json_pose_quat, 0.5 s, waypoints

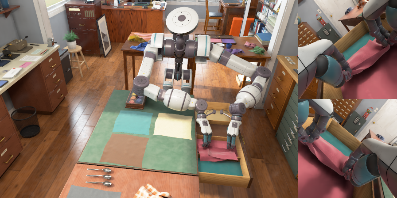R 808 219 747, 26 0 -97, 95 19 25, 0, tips 20 57 150, 31 67 154, 6 68 153. L 806 376 750, 26 0 -96, -95 17 -26, 0, tips 22 -58 149, 29 -69 154, 6 -66 152. Base. Camera 1984 13 1849, -83 -12 -55, -14 99 0
{"right": {"position": [0.808, 0.219, 0.747], "rotation": [0.098, 0.632, 0.764, 0.084], "gripper": 0.000, "thumb": [0.020, 0.057, 0.150], "index": [0.031, 0.067, 0.154], "middle": [0.006, 0.068, 0.153]}, "left": {"position": [0.806, 0.376, 0.750], "rotation": [0.101, -0.640, 0.757, -0.086], "gripper": 0.000, "thumb": [0.022, -0.058, 0.149], "index": [0.029, -0.069, 0.154], "middle": [0.006, -0.066, 0.152]}, "base": [0.000, 0.000, 0.000]}

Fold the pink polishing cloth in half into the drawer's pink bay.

{"right": {"position": [0.763, 0.217, 0.738], "rotation": [0.097, 0.633, 0.764, 0.082], "thumb": [0.026, 0.085, 0.136], "index": [0.029, 0.046, 0.143], "middle": [0.006, 0.058, 0.148]}, "left": {"position": [0.762, 0.376, 0.740], "rotation": [0.099, -0.639, 0.758, -0.085], "thumb": [0.026, -0.083, 0.136], "index": [0.029, -0.046, 0.144], "middle": [0.007, -0.058, 0.149]}}
